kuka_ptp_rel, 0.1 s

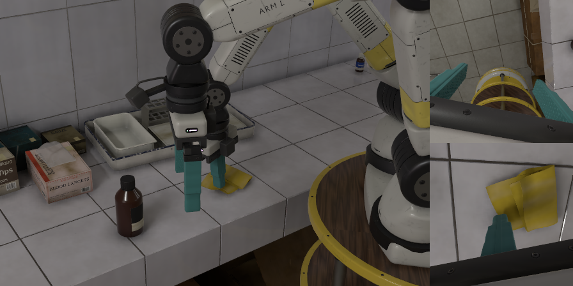R joints -24 37 -15 116 -9 35 50, 513 -82 31, -6 -11 -99, -49 -86 12, 0. L joints 6 9 -14 99 -7 69 3, 500 344 292, 0 0 -100, 35 -94 0, 110. Camera 313 1186 841, 14 -87 -48, -98 -17 2

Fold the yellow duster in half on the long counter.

R: PTP_REL {A1 0.10, A2 0.24, A3 -0.16, A4 0.07, A5 -0.18, A6 0.05, A7 -0.08}
